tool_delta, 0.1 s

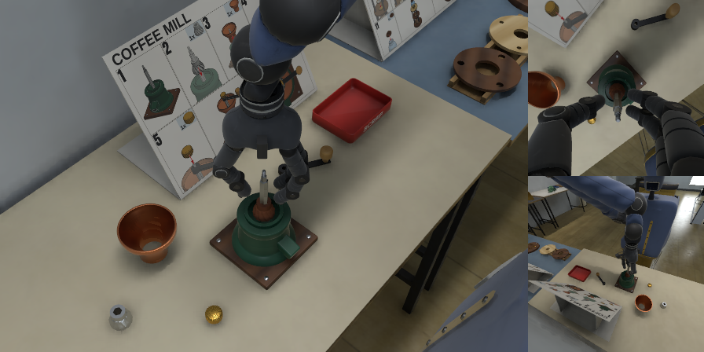R -2 712 570, 0 100 0, 100 0 1, 35, tips 0 -30 176, 15 28 178, -15 28 178. Camera 873, 0 77 64, 100 0 0

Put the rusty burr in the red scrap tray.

R501501518500500500501t500500500i500500500m500500500
